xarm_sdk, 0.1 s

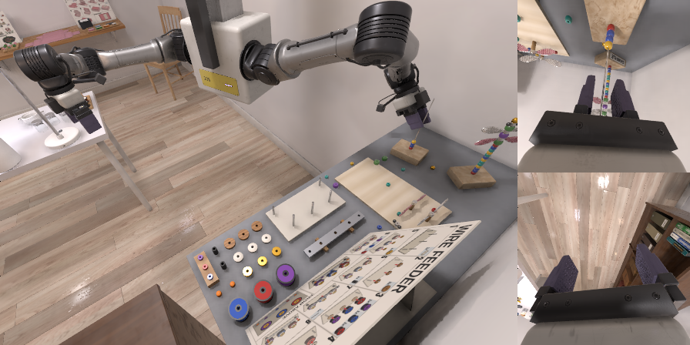R 559 -81 1087, 0 0 -100, 0 100 0, 94. L -126 704 939, 22 66 -72, -95 32 1, 29. Base. Camera 693 727 1450, -50 -48 -72, -61 79 -10
right.set_servo_cartesian([559.4, -81.1, 1087.2, 180.0, 0.0, -180.0])
right.set_gripper_position(850)
left.set_servo_cartesian([-126.0, 704.2, 938.9, 179.5, 43.7, -109.0])
left.set_gripper_position(258)
base.move(0.0, 0.0, 0.0)

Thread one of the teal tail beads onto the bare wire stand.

right.set_servo_cartesian([559.2, -81.3, 1087.1, 180.0, 0.0, -180.0])
left.set_servo_cartesian([-125.3, 682.2, 940.1, 179.8, 42.6, -108.8])
base.move(-0.1, 0.0, 0.0)
